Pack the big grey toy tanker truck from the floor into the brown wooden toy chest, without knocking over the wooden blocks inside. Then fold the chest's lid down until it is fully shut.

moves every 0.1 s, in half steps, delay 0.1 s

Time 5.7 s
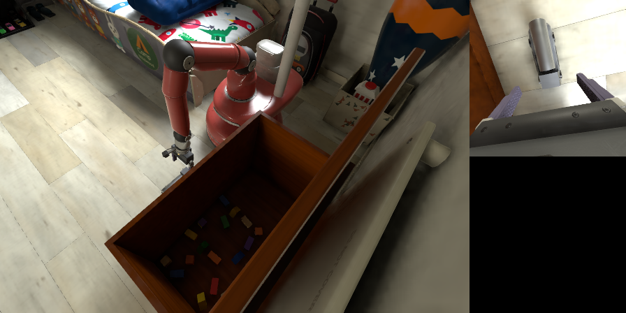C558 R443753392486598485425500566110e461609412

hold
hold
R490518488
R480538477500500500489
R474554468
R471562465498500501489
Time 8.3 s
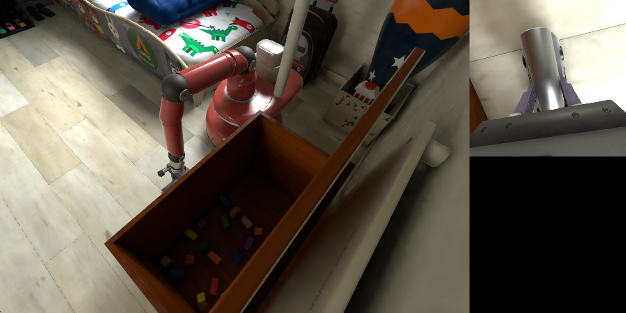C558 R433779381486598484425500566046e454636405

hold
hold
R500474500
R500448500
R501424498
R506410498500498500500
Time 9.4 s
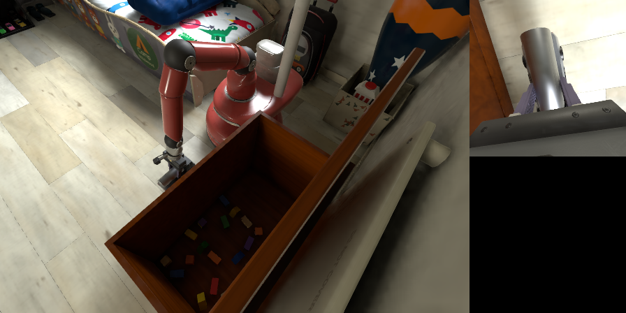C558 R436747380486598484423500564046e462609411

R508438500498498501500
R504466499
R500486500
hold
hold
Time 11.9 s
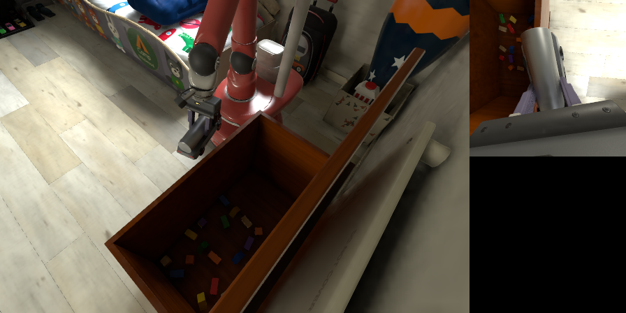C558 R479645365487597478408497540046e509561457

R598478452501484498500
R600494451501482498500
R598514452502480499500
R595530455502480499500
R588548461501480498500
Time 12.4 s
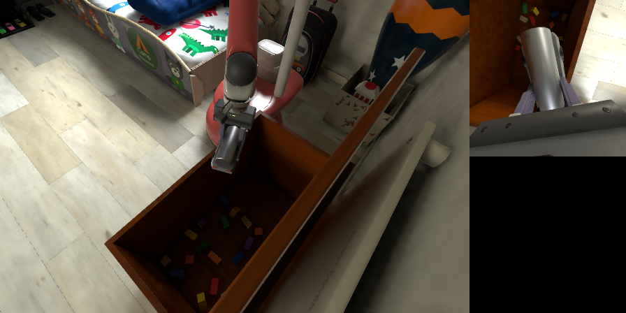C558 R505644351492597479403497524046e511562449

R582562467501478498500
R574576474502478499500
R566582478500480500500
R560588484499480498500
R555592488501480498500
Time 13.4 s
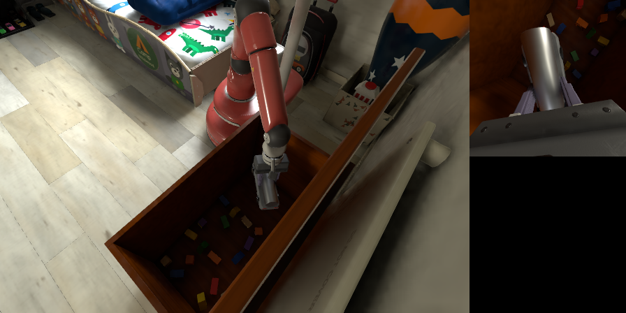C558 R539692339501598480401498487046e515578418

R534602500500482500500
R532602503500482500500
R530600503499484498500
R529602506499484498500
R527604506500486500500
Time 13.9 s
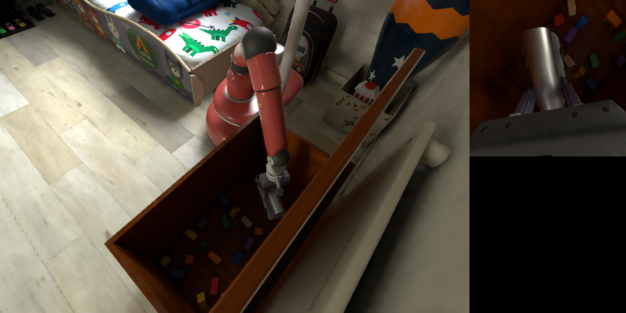C558 R548720339505598480404500472046e521592402

R523600506500486500500
R521594506499488498500
R516584504498492499500
R511574503498494501500
R505562503500496500500
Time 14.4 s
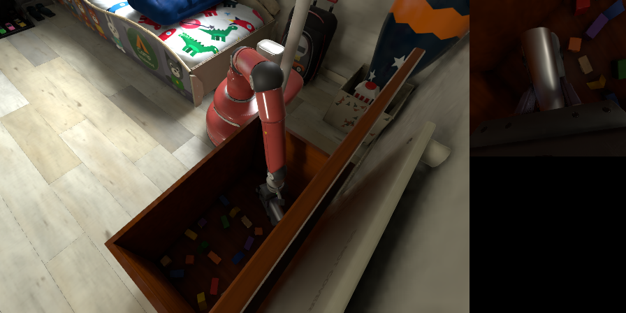C558 R554747341508598481408500462046e529611391

R501556504500498500500
R501546502
R501540502
R498532501
R498526501
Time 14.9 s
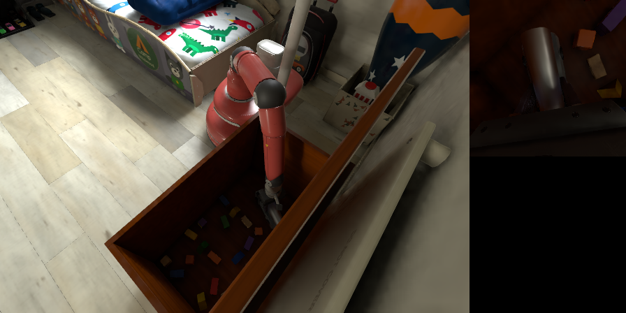C558 R554761341508598481408500460046e533623386

R500520500
R501518502
R501510502
hold
hold
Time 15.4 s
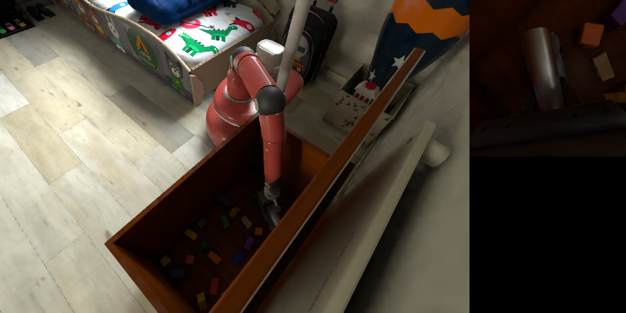C558 R554767341508598481408500460046e534629385

R500498500500500500528
hold
hold
hold
hold
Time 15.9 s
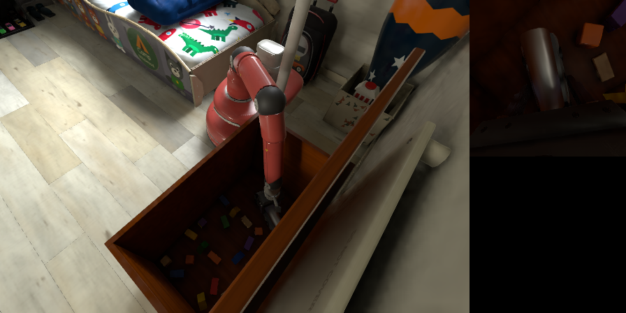C558 R554767341508598481408500460074e534629385

hold
R496472501
R495442504502502499500
R492416502503504497500
R490406503503506497500
R485394500505510496500
R485388498507512496500
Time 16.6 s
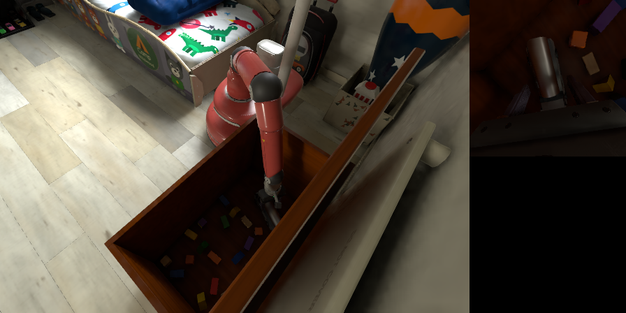C558 R553751341509598482407502463074e528616388

R480388498508514493500
R481390499508516493500e433442535
R480388498510516491500e436444538
R483388499510516491500e446448541
R484388501507518489500
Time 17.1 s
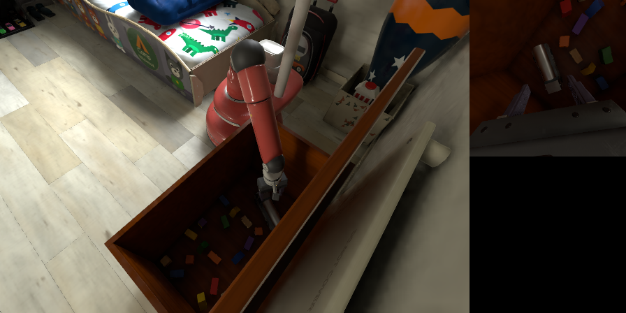C558 R548722341513598488403510476074e512597398

R485388500507518489500
R485386500507518488500
R487388500506518486503
R488388502506518486500
R489388503504518486510
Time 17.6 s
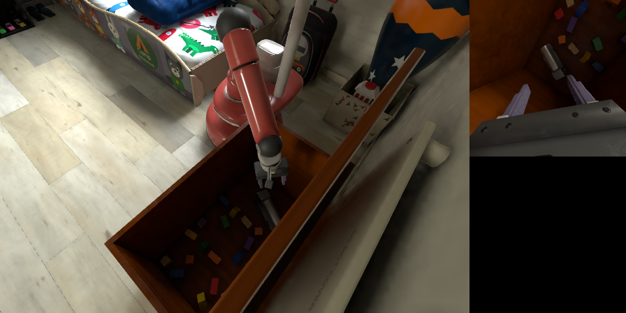C558 R544692341522597491403521493074e502584412

R489388503504518486500
R490386503504518484506
R492388502501518483500
R494388502501518483507
R497388503501518483500
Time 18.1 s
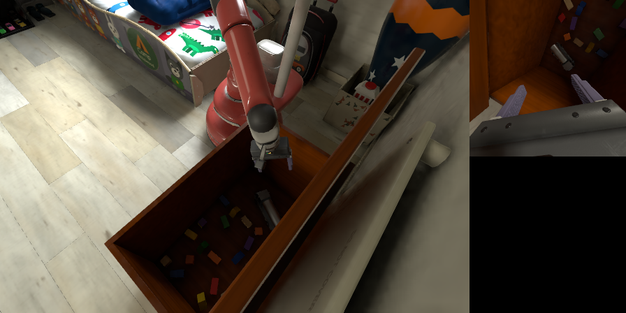C558 R541662342533594488407535510090e499574427

R497386503499518482506
R498384501499520482500
R499384498499520482506
R503384497496518480500
R507384496494518479500
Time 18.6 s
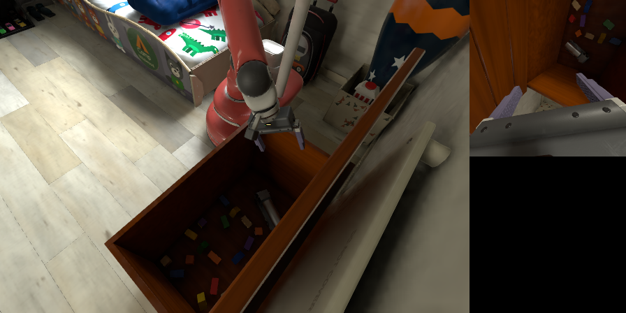C558 R540631341545587481417549526109e500567439

R508386493494518479500
R512386490494520479500
R514384485492520480500
R518384484490518480500
R523388480490520480500
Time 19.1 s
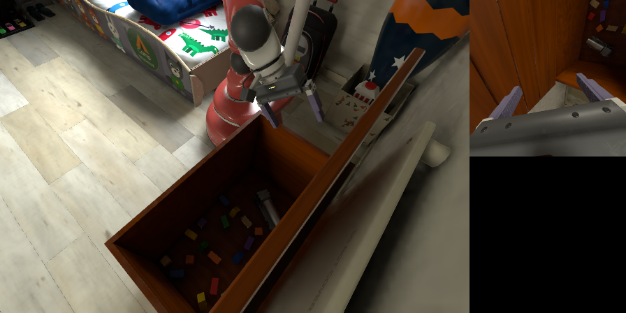C558 R543600339556576466433565536109e503564446

R528390475490520480500
R535394471488518481500
R536402468488518481500
R534420473489514485500
R525442478491512490500
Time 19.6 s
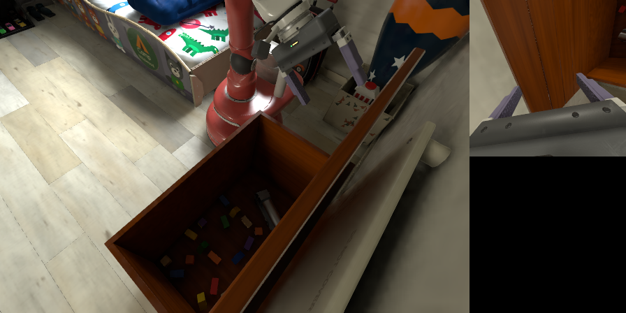C558 R551572331561561450453579539109e506565443

R514468490494506493500
R506486498497502497500
hold
hold
hold
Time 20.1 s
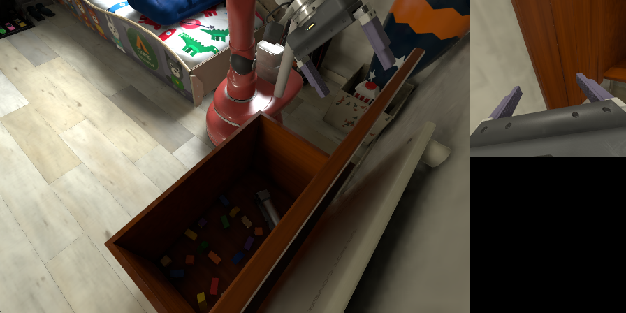C558 R554564328561556444459583538109e507566441

hold
hold
R499498504
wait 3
R515514489
R530528474
R536534468
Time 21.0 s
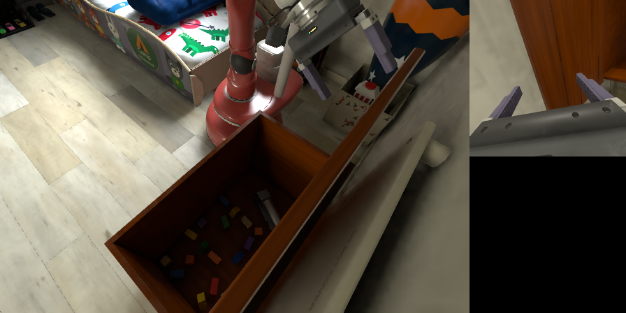C558 R557566326561556444459583538109e507566440

R535530471
R534530473
R532534476
R523538485
R511534495
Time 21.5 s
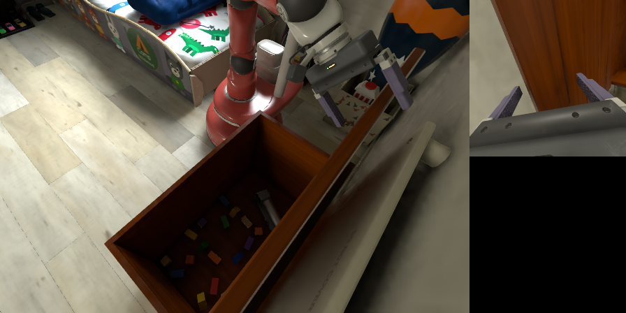C558 R566576318561556444459583538109e509569432

R492522509
R479510521500500500496e484490522
R473502527
R469504528501500502486
R462504534
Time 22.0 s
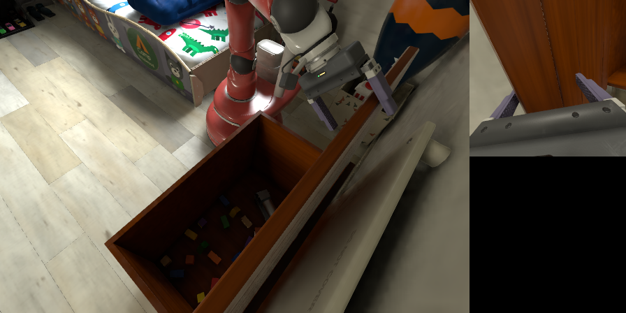C558 R563579321561556444459583537100e506567436

R458512540505500503484
R445514552506500505500
R433526562506500505481
R427530568506500505500
R428540568507500504491
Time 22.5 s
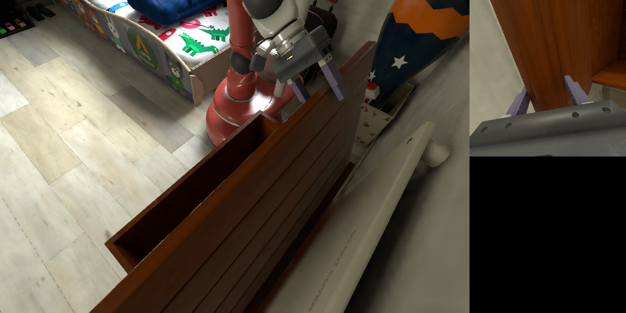C558 R548582334559558444457581539062e507562451

R430542567506500505500
R430546565506500505500
R433552562
R436556559503500503500
R441562555504498505500
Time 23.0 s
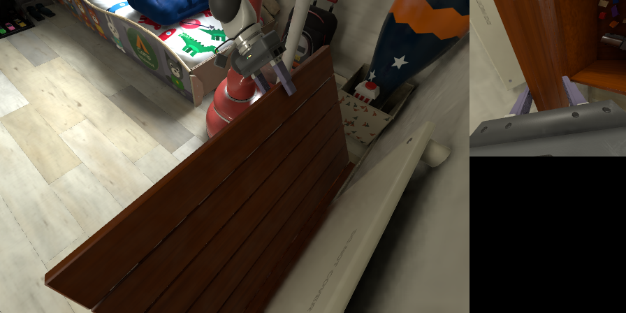C558 R531594350558562446455579542057e516559466

R445564552
R446568550502500501500
R450572549
R456580542
R462586534
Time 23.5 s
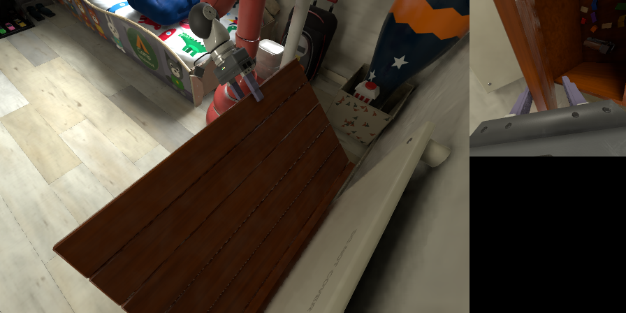C558 R517613364557564448453577543056e521559471

R469588528
R472590525
R477592522
R479592519
R484594515
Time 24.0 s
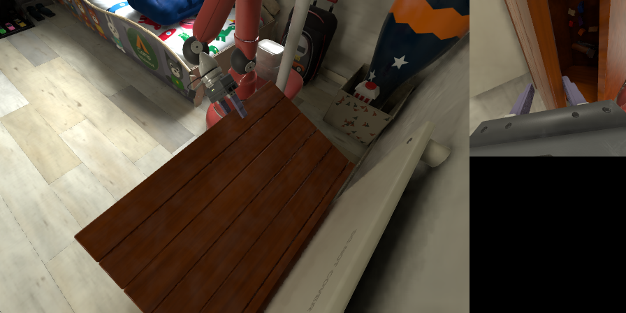C558 R509638371557564448453577543057e516559468

R487592512
R492582509
R494566508
R494544508
R492524509
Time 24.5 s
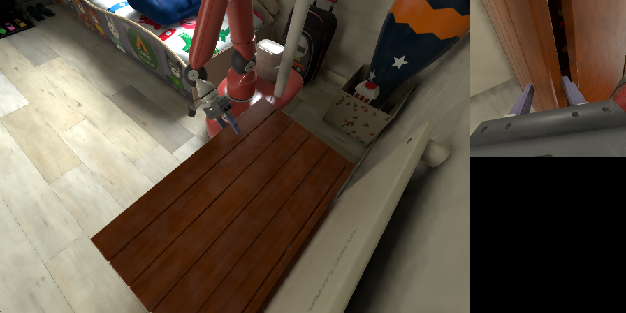C558 R506660373557564448453577543057e502561460

R490512509
R489510512
R489510514
R489508512
R489510512
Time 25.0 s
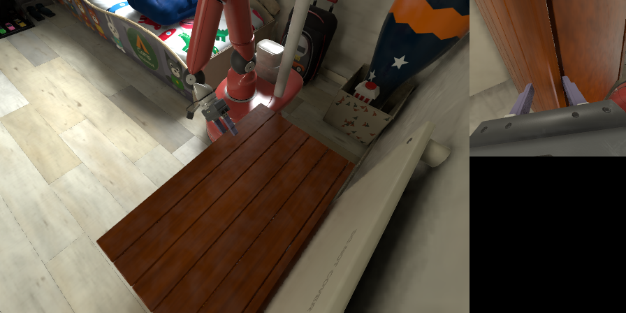C558 R504664375557564448453577543057e499562458

R487508512
R488506514
R488506514
R492504509
R497500503
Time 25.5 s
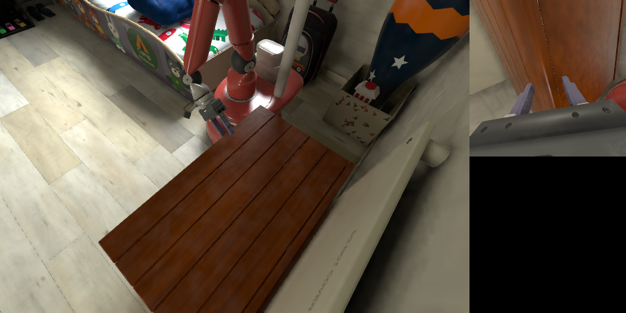C558 R501666378557564448453577543056e496562458

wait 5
R500498500
hold
hold
hold
R482488516503500503510
R466474531504500505529
R459452537504500507500
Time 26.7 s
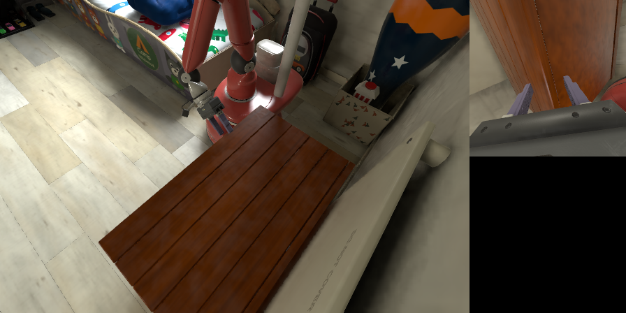C558 R498665380556565449452576544069e497562459

R460434535506500507524
R467422531506500507500
R472418525506500507511
R479422519506498507500
R484432515506500505500
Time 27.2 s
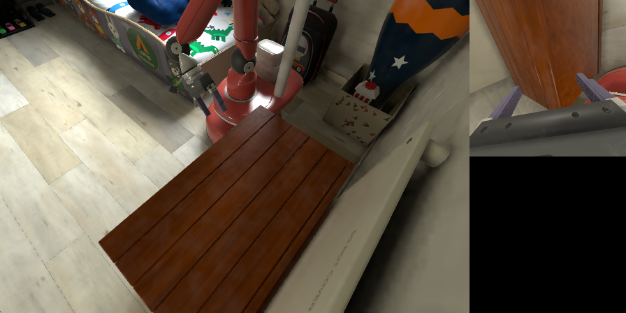C558 R489646388551571452447570548110e511559468

R492458509502500501500
hold
hold
hold
hold
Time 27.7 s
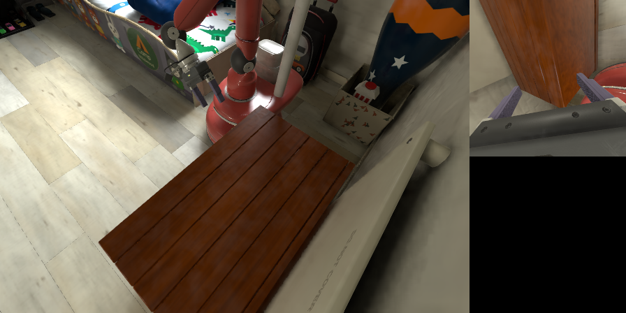C558 R488639390550573454446568550110e516559471

hold
hold
hold
hold
hold
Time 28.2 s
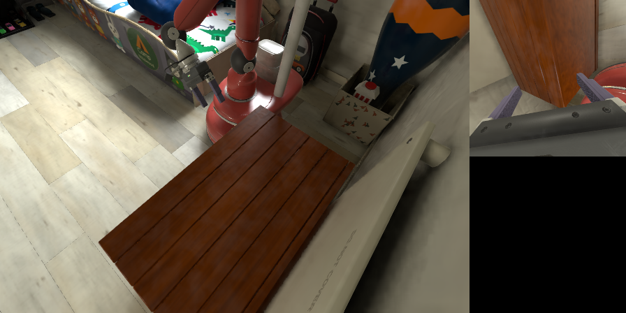C558 R488639390550573454446568549110e516559471

hold
hold
hold
hold
hold
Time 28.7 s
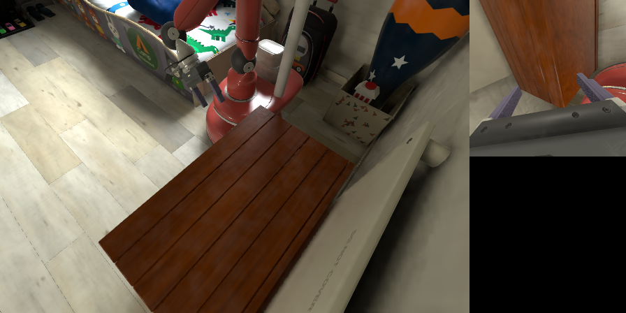C558 R488639390550573454446568549110e516559471

done
